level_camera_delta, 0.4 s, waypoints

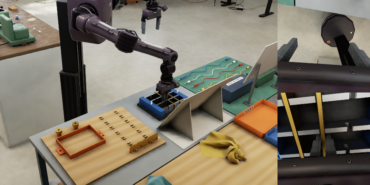R 192 924 1438, 0 100 0, -76 0 -65, 6. L 97 584 1671, 0 100 0, -71 0 -70, 110. Base. Camera 962, 2 52 85, 100 -5 0

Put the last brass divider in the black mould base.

R500501499500500500516 L500500499500500500500 B500500500
